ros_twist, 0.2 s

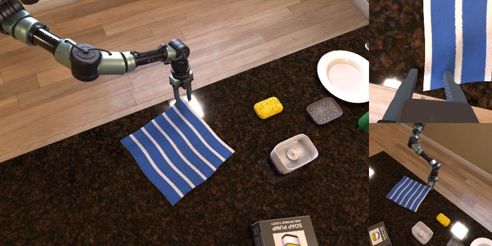R 609 107 925, 20 -14 -97, -60 -80 0, 40. Camera 749 -486 1941, -9 44 -89, 94 33 7

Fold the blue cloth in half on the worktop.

twist: {linear: {x: -0.002, y: -0.002, z: -0.009}, angular: {x: 0.02, y: -0.01, z: -0.02}}
gripper: {position: 0.040}
